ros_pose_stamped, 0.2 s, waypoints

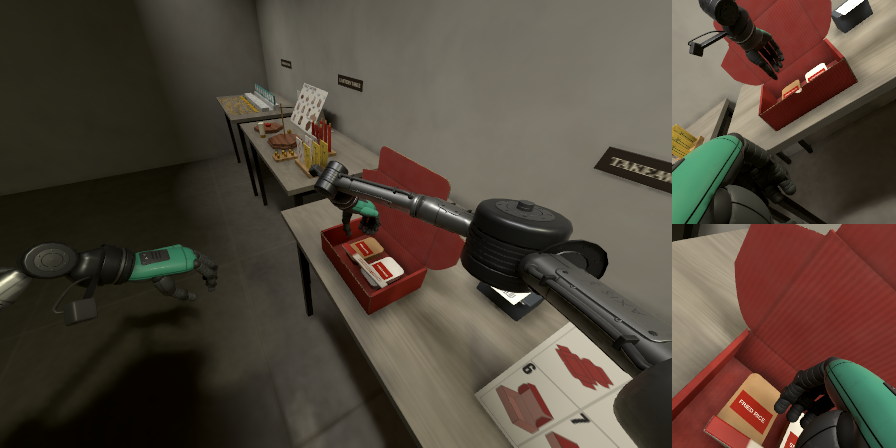R 633 -112 919, 0 5 -100, 48 -87 -4, 32, tips 15 23 124, 21 71 125, 4 71 125, -12 71 122, -28 73 109. L 438 245 943, 10 -14 -99, -55 81 -17, 21, tips 15 -29 124, 21 -65 125, 4 -65 125, -13 -65 121, -27 -67 109. Base. Head -5 35. Camera 119 -8 1364, 77 -7 -63, -9 -100 1
right_pose: {position: {x: 0.6331, y: -0.1122, z: 0.9187}, orientation: {x: -0.968, y: -0.250, z: -0.007, w: 0.025}}
right_gripper: {position: 0.0325}
right_thumb: {thumb_x: 0.0148, thumb_y: 0.0232, thumb_z: 0.1242}
right_index: {index_x: 0.0211, index_y: 0.0707, index_z: 0.1251}
right_middle: {middle_x: 0.0040, middle_y: 0.0707, middle_z: 0.1250}
right_ring: {ring_x: -0.0121, ring_y: 0.0706, ring_z: 0.1215}
right_little: {little_x: -0.0278, little_y: 0.0728, little_z: 0.1093}
left_pose: {position: {x: 0.4376, y: 0.2449, z: 0.9434}, orientation: {x: -0.294, y: 0.952, z: -0.081, w: 0.028}}
left_gripper: {position: 0.0207}
left_thumb: {thumb_x: 0.0148, thumb_y: -0.0291, thumb_z: 0.1243}
left_index: {index_x: 0.0211, index_y: -0.0645, index_z: 0.1253}
left_middle: {middle_x: 0.0037, middle_y: -0.0651, middle_z: 0.1254}
left_ring: {ring_x: -0.0127, ring_y: -0.0652, ring_z: 0.1215}
left_little: {little_x: -0.0274, little_y: -0.0671, little_z: 0.1093}
base: {forward: 0.0000, left: 0.0000, turn_left: 0.000}
head: {pan: -0.086, tilt: 0.612}

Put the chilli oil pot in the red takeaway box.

right_pose: {position: {x: 0.6335, y: -0.1113, z: 0.9184}, orientation: {x: -0.968, y: -0.250, z: -0.005, w: 0.025}}
right_gripper: {position: 0.0326}
right_thumb: {thumb_x: 0.0151, thumb_y: 0.0237, thumb_z: 0.1242}
right_index: {index_x: 0.0211, index_y: 0.0709, index_z: 0.1249}
right_middle: {middle_x: 0.0040, middle_y: 0.0711, middle_z: 0.1258}
right_little: {little_x: -0.0278, little_y: 0.0730, little_z: 0.1093}
left_pose: {position: {x: 0.4378, y: 0.2453, z: 0.9431}, orientation: {x: -0.294, y: 0.952, z: -0.082, w: 0.027}}
left_thumb: {thumb_x: 0.0149, thumb_y: -0.0289, thumb_z: 0.1243}
left_index: {index_x: 0.0211, index_y: -0.0649, index_z: 0.1253}
left_middle: {middle_x: 0.0037, middle_y: -0.0652, middle_z: 0.1254}
left_ring: {ring_x: -0.0127, ring_y: -0.0655, ring_z: 0.1214}
left_little: {little_x: -0.0273, little_y: -0.0675, little_z: 0.1093}
base: {forward: 0.0001, left: 0.0000, turn_left: 0.000}
